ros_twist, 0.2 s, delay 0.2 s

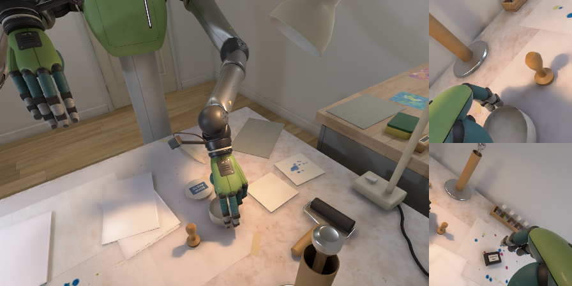R 594 -171 332, 0 0 -100, 99 17 0, 96, tips 15 -12 123, 21 106 124, 4 106 125, -13 107 122, -28 104 102. L 706 93 28, 0 -1 -100, -100 6 0, 83, tips 15 1 125, 23 -96 126, 6 -99 126, -10 -40 65, -21 -39 59. Camera 1101 -39 539, -77 24 -59, 34 94 -7

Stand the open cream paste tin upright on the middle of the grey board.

right_twist: {linear: {x: 0.000, y: 0.000, z: 0.000}, angular: {x: 0.00, y: 0.00, z: 0.00}}
right_gripper: {position: 0.096}
right_thumb: {thumb_x: 0.000, thumb_y: 0.000, thumb_z: 0.000}
right_index: {index_x: 0.000, index_y: 0.000, index_z: 0.000}
right_middle: {middle_x: 0.000, middle_y: 0.000, middle_z: 0.000}
right_ring: {ring_x: 0.000, ring_y: 0.000, ring_z: 0.000}
right_little: {little_x: 0.000, little_y: 0.000, little_z: 0.000}
left_twist: {linear: {x: 0.000, y: 0.001, z: -0.002}, angular: {x: 0.00, y: 0.00, z: 0.00}}
left_gripper: {position: 0.072}
left_thumb: {thumb_x: 0.001, thumb_y: -0.025, thumb_z: 0.002}
left_index: {index_x: 0.001, index_y: 0.017, index_z: 0.000}
left_middle: {middle_x: 0.005, middle_y: 0.017, middle_z: -0.001}
left_ring: {ring_x: 0.000, ring_y: 0.000, ring_z: 0.000}
left_little: {little_x: 0.000, little_y: 0.000, little_z: 0.000}
